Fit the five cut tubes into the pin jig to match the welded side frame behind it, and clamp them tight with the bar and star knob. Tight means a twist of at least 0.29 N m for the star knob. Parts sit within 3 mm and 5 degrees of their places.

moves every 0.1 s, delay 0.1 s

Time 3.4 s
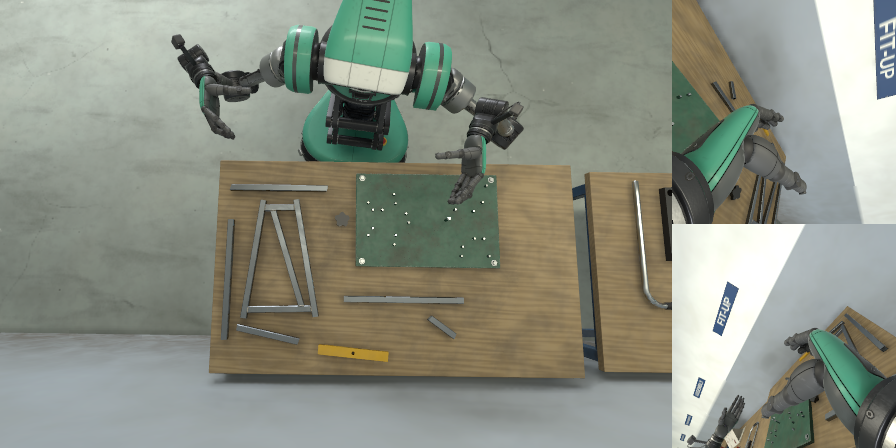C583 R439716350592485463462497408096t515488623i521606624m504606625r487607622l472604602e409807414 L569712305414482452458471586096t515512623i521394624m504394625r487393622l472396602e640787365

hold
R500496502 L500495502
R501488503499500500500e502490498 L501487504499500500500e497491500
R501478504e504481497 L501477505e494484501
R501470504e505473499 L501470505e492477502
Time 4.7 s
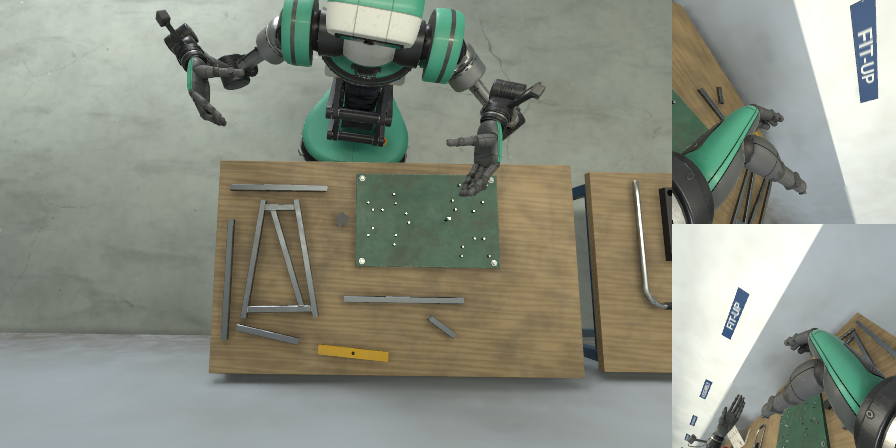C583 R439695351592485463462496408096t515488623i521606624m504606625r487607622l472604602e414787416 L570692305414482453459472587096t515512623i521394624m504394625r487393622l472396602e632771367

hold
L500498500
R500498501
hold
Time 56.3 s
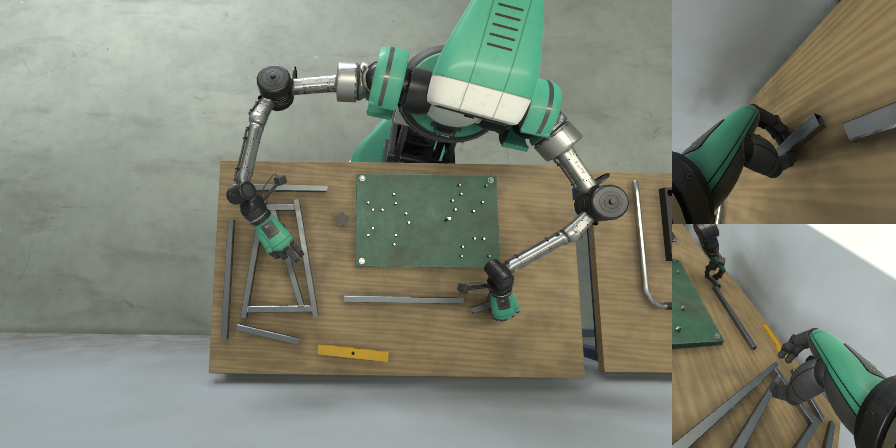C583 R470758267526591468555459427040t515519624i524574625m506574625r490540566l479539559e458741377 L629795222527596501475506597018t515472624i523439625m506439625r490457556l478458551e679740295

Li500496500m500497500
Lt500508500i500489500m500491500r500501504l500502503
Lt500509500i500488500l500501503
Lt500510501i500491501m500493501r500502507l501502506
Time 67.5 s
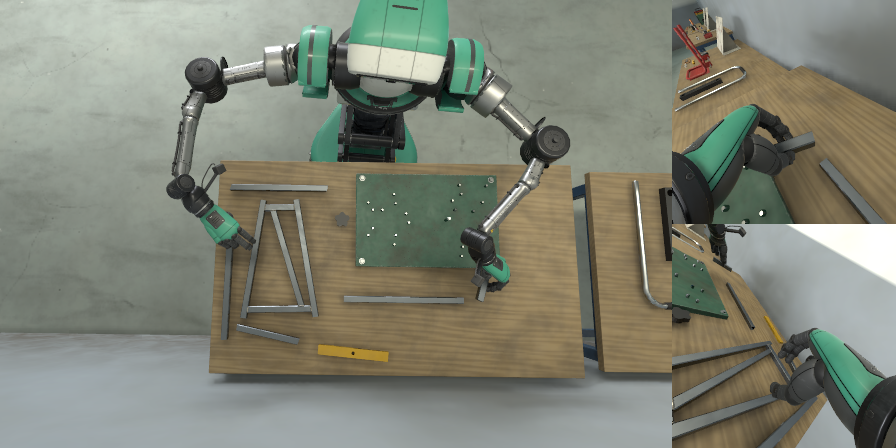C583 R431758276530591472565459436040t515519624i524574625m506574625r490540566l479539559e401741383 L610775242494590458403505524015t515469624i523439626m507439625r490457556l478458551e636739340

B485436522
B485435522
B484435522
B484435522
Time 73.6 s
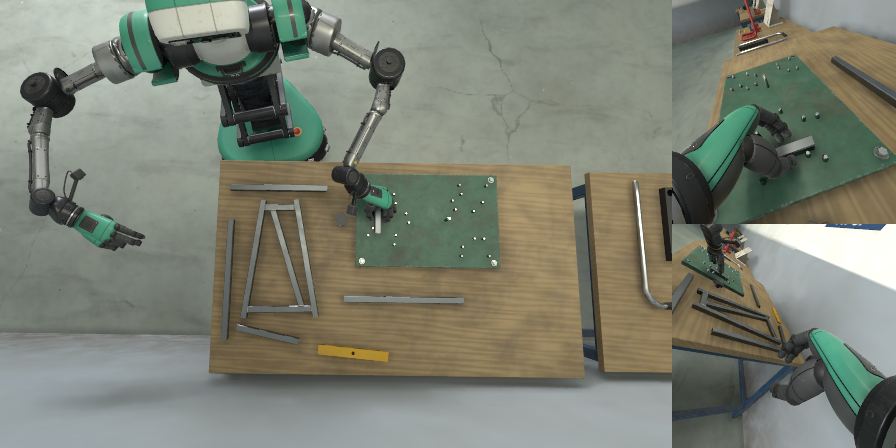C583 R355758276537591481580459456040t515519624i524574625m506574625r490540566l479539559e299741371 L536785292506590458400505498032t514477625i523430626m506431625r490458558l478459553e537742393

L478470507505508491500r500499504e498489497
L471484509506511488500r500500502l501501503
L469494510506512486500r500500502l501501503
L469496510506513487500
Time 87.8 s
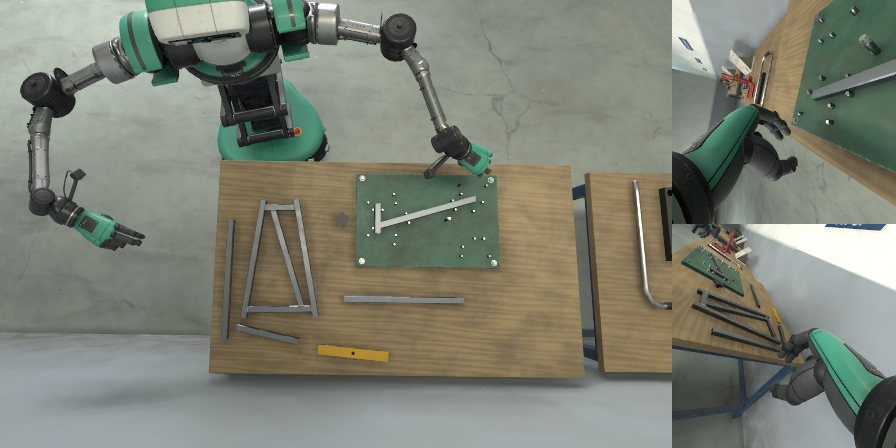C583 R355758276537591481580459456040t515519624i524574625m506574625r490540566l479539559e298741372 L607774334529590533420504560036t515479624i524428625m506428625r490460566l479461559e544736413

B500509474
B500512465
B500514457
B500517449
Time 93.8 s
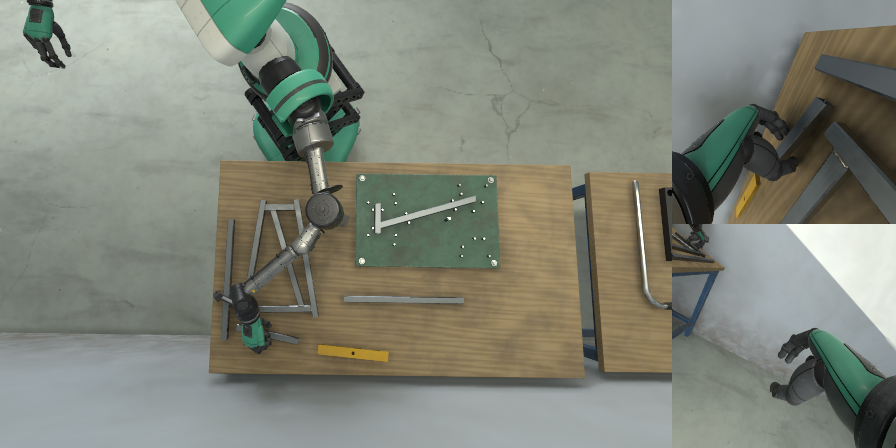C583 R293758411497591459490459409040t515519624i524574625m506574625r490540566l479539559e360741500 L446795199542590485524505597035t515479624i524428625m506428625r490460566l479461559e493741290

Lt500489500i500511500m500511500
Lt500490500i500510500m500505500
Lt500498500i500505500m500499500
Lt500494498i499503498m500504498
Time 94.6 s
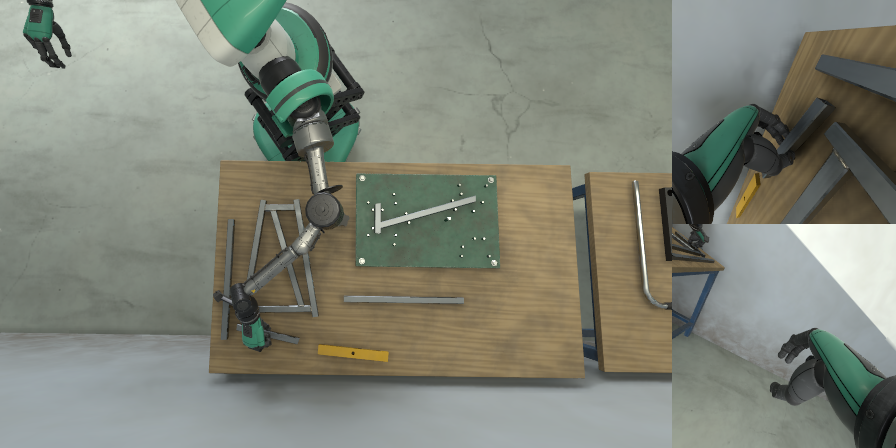C583 R293758411497591459490459409040t515519624i524574625m506574625r490540566l479539559e359741500 L447795199542590485524505597014t515468624i523439625m507439625r490460564l479461558e493741290

Lt503471487i498515494m498515493r500500497l501499497
Lt503476490i499513495m498513494
Lt502477491i499512496m498512495r499500497l500500498
L500498500t503476490i499513496r499500497l500500498
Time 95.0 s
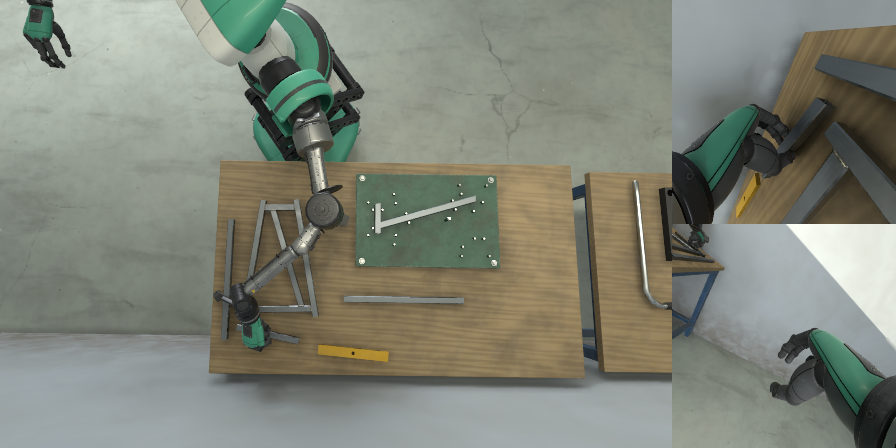C583 R293758411497591459490459409040t515519624i524574625m506574625r490540566l479539559e360741500 L447795199542590485524505597014t515468624i523438625m506439625r491460560l479460554e493741290

L500488500t503473488i498514495m500513494l500500498
L500474500t502480492i499511496m500510495r500499497l500499498
L499458502500501500500t502479492m500511495
L497451505500503500500l500499499
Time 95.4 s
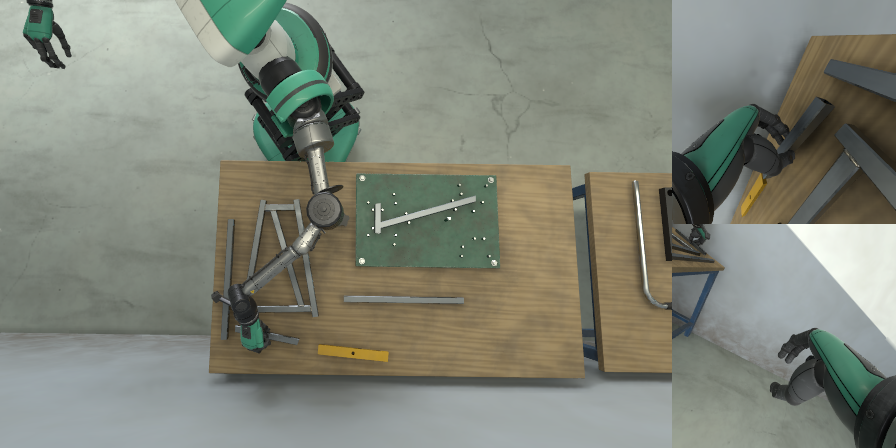C583 R293758411497591459490459409040t515519624i524574625m506574625r490540566l479539559e359741500 L446786199541590485525505597015t515468623i524439625m506439625r490459557l479460552e494739290

L492458514500509500500t502475490i498512496m499512495r500499499l500499499
L488471522500515500500t503471488i497514495m499514494r500498499
L485484527500519500500t503470486i497515494m499515493
L484491528500520500500t503468486i497518494m500517493
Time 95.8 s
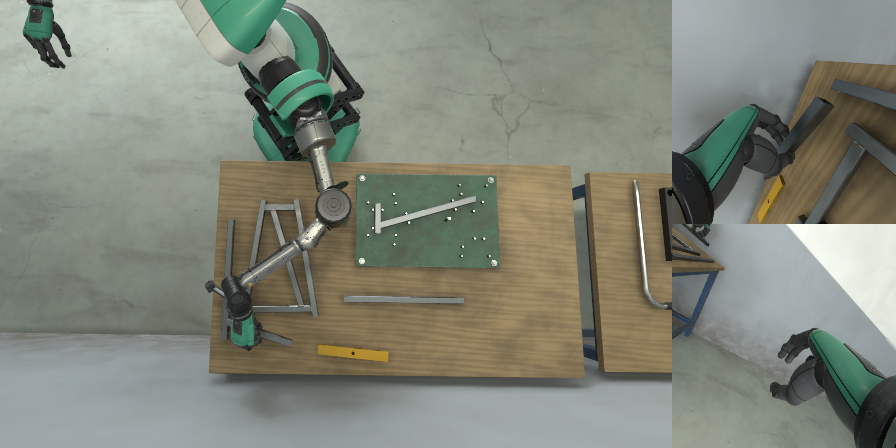C583 R293758411497591459490459409040t515519624i524574625m506574625r490540566l479539559e359741500 L442774207538590477542505591014t515468623i523438625m506439625r490458556l478459551e501738292

L483495528500520500500
L483497528500520500500i498518493m499517492
L483497529500519500500t503469486i499517493m498516492
L483497529501519500500t502472488i499515494m499514493
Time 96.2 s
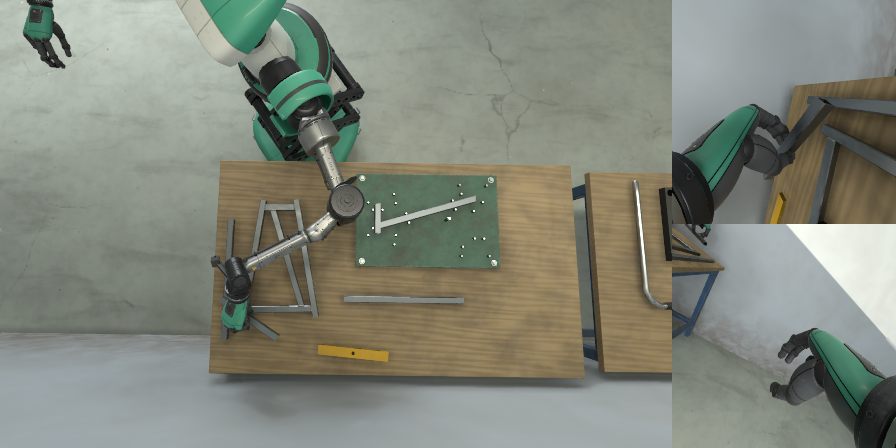C583 R293758411497591459490459409040t515519624i524574625m506574625r490540566l479539559e360741500 L436772216532589468562505578014t515468624i523439625m506440625r490457556l478459551e507739294

L483497528501520500500t502474490i498514495m500513494
L484498528501520500500t502475490i497512495
L484497528500520501500t502476491m499512494
L484497528500520501500t502477492i499512496m500512495
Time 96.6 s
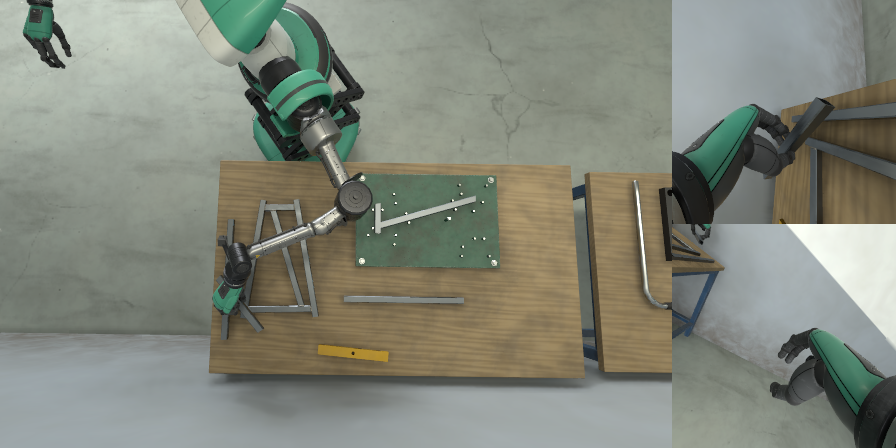C583 R293758411497591459490459409040t515519624i524574625m506574625r490540566l479539559e359741500 L427771228521589460583505555014t515468624i523439625m506439625r490457556l478459551e513739297

L484498528501520500500
L484499527501520500500t502475491
L483498527500520500500
L484498527500520500500t502477491i498511496
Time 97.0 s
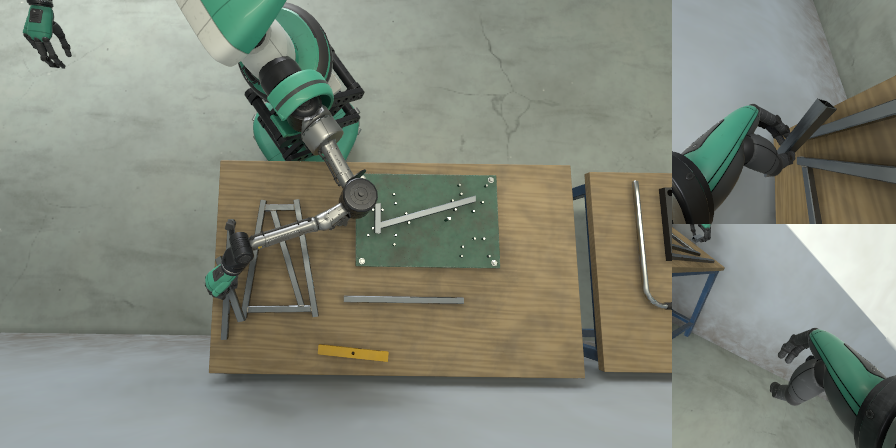C583 R293758411497591459490459409040t515519624i524574625m506574625r490540566l479539559e359741500 L420771239509589456595505530015t515469624i524440625m507439626r490457556l478459551e516740298

L484498528500519500500t501478492i498510496m498511494
L484499527501519500500t501479493m498511495
L484499527501520500500
L484500527501520500500t502477492i498511496
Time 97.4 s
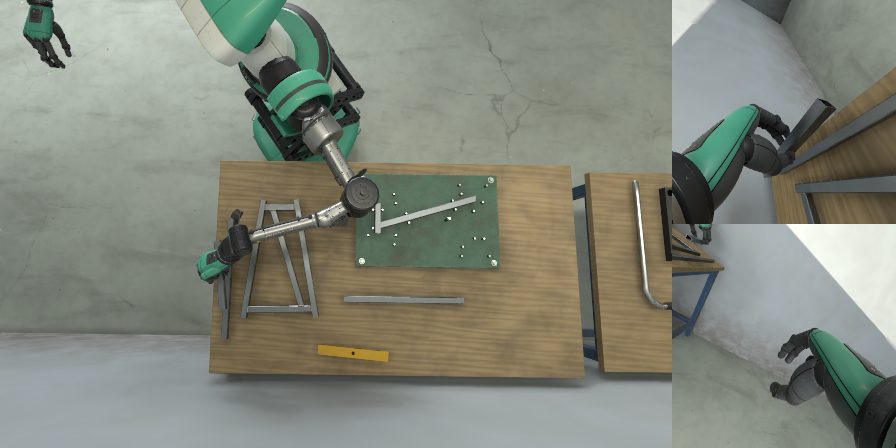C583 R293758411497591459490459409040t515519624i524574625m506574625r490540566l479539559e360741500 L414771248499590456600505507015t515469624i524439625m506439625r490457556l478459551e516740299

L484500527500520501500t502475491m500512495
L484500526500520501500
L484500526500520500500
L484500526501520500500
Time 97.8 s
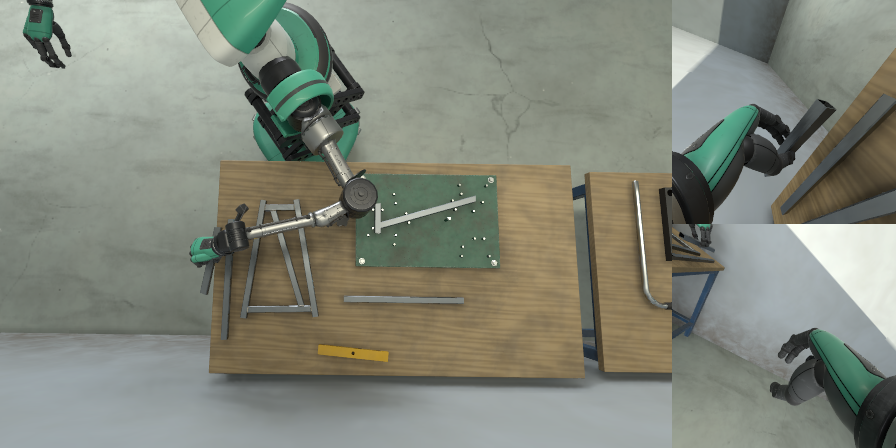C583 R293758411497591459490459409040t515519624i524574625m506574625r490540566l479539559e360741500 L406771260485589458597505475015t515469624i524440625m507439626r490457556l478459551e515739298

L484501527501520500500
L484501526500519500500
L484501526500519500500
L484501526500520500500t503476491e486496493
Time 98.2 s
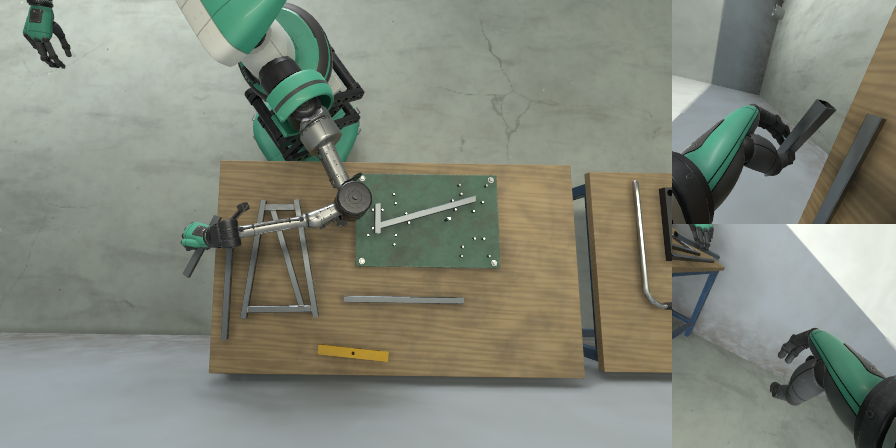C583 R293758411497591459490459409040t515519624i524574625m506574625r490540566l479539559e360741500 L398772271474590464587504450015t515469624i524440625m507439626r490457556l478459551e510739295

L483501526500520500500e485494493
L483501526500520500500e483495492
L484503526501519500500e481497492
L484503525501519500500e481498493
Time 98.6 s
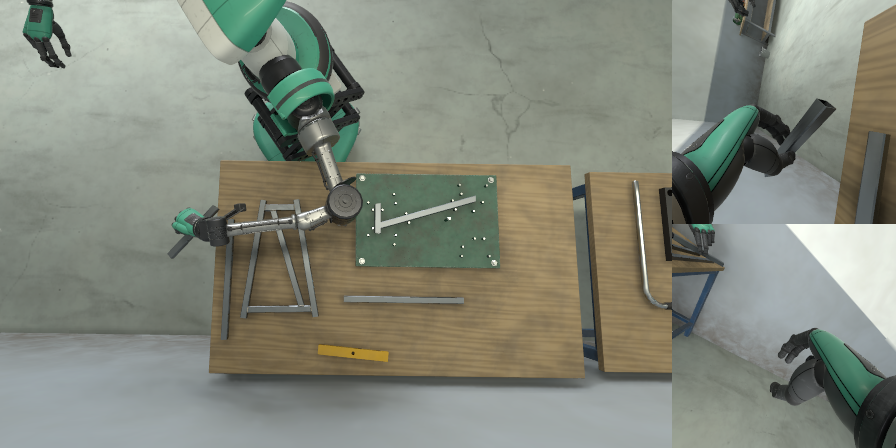C583 R293758411497591459490459409040t515519624i524574625m506574625r490540566l479539559e360741500 L391773282466590472570504428015t516469624i524440625m507439626r490457556l478459551e504737293

L483501525500520500500e479496493
L484502525500520500500
L485502524500518500500
L486501522500516500500
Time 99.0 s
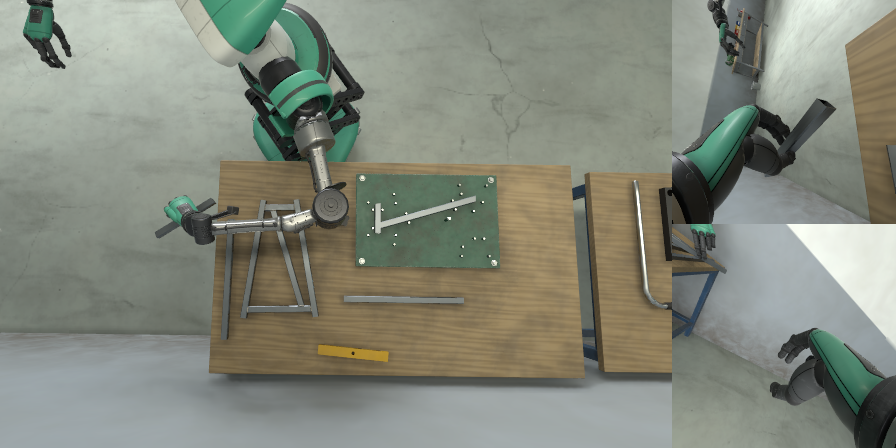C583 R293758411497591459490459409040t515519624i524574625m506574625r490540566l479539559e359741500 L385774291460590481550504414015t516469624i524440625m507439626r490457556l478459551e497736290

L489501517500513500500
L492501512501509501500
L497500506501505501500
hold
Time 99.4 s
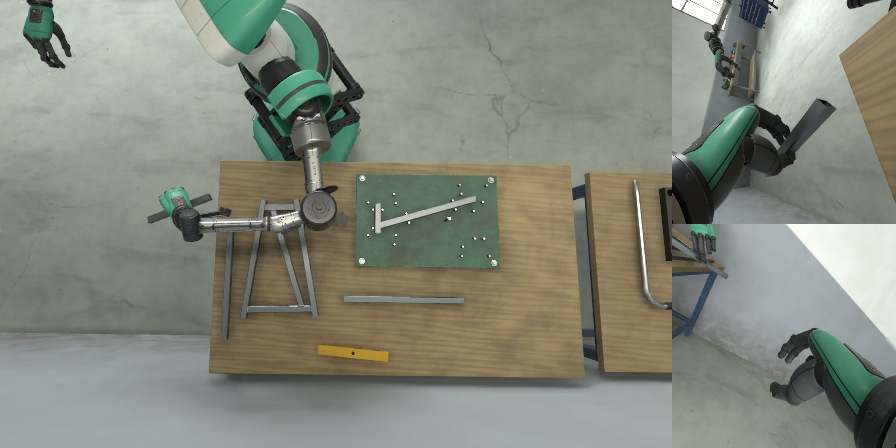C583 R293758411497591459490459409040t515519624i524574625m506574625r490540566l479539559e359741500 L380774297457590489536505407015t516469624i524440625m507439626r490457556l478459551e489736289

hold
L500499500
hold
B500501501
B499504507
B497508516
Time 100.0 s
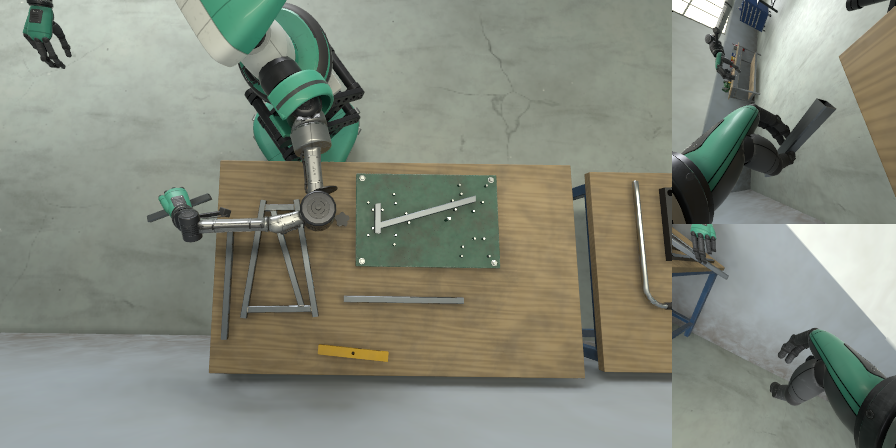C583 R293758410497591459491459409040t515519624i524574625m506574625r490540566l479539559e359741499 L381774297457590489535505407015t516469624i524440625m507439626r490457556l478459551e490736289

B495512526
L503499499500500500500 B493515535
B492519544
B490523552
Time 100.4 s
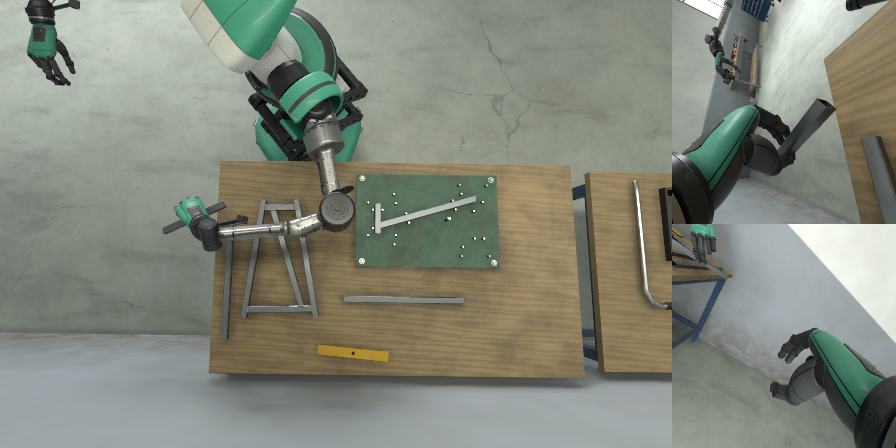C583 R300758391501591459499459409040t515519624i524574625m506574625r490540566l479539559e358741486 L398774286459590485544505410015t516469624i524440625m507439626r490457556l478459551e507736288

B488527559
B486530566
B486532573
B485534578
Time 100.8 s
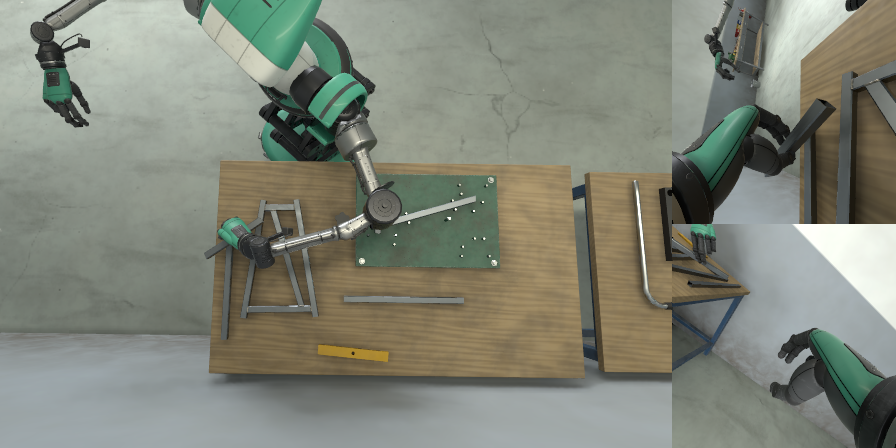C583 R319758356508591460516459410040t515519624i524574625m506574625r490540566l479539559e358741459 L434774270462590478559505420015t516469624i524440625m507439626r490457556l478459551e541736292

B483536582
B482538585
B482538587
B482539589
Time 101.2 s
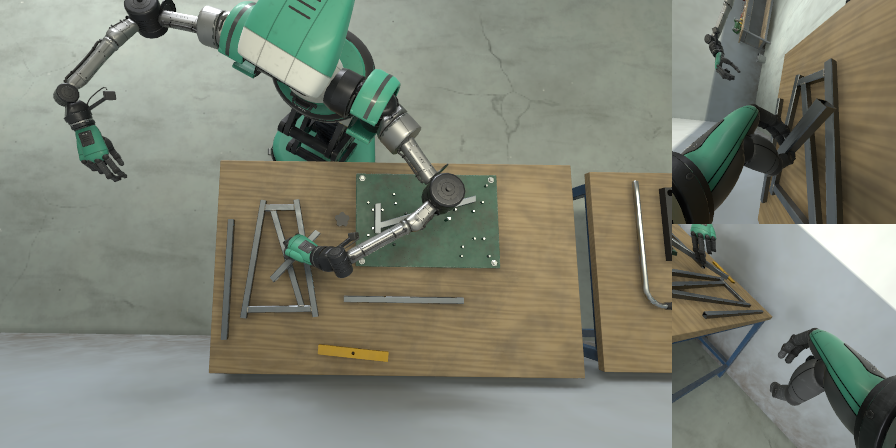C583 R352758316517591463536459416040t515519624i524574625m506574625r490540566l479539559e366741426 L484774260468590469576505436015t516469624i524440625m507439626r490457556l478459551e583736306

B481539589
B481539589
B482538586
Lt504476491i498510497m498512494 B483537584
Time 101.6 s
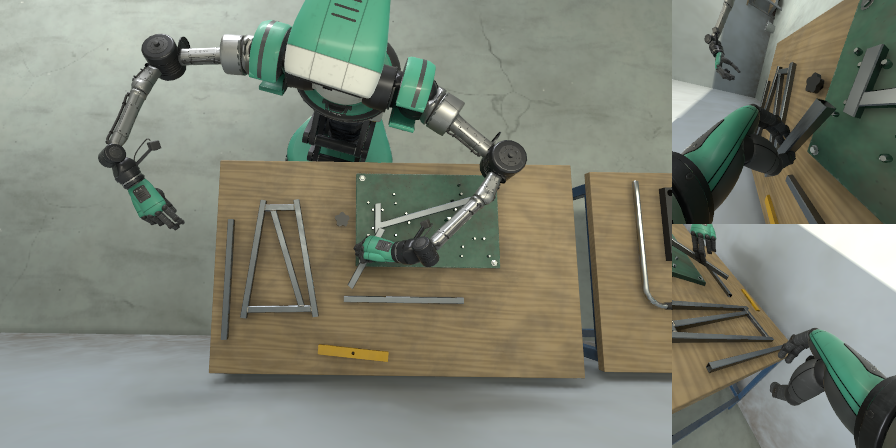C583 R396758283526591468556459428040t515519624i524574625m506574625r490540566l479539559e383741393 L538774262477590462590505457015t516469624i524440625m507439626r490457556l478459551e622736331

B484535580
B485533576
B486531570
B487529564
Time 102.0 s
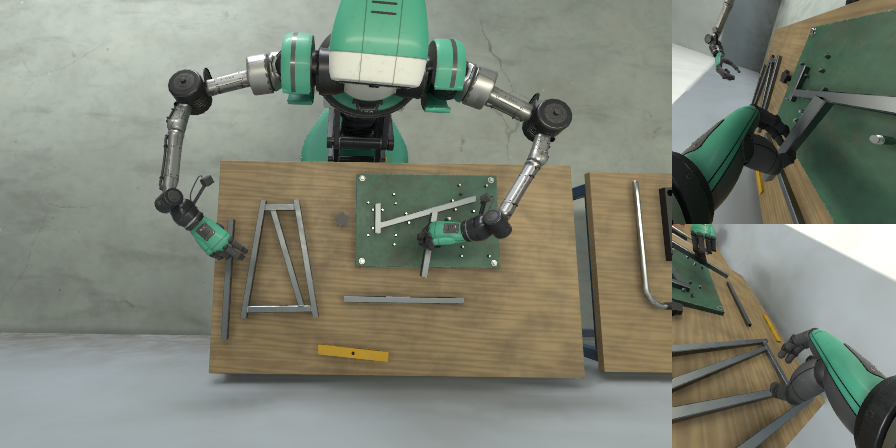C583 R435758266531591474569459440040t515519624i524574625m506574625r490540566l479539559e398741374 L578774272484590459597505474015t517469624i524439626m505440625r490457556l478459551e644736352

Lt501476491i498512496 B489526557
B491522549
B492518541
L498499500500500499500 B494514532
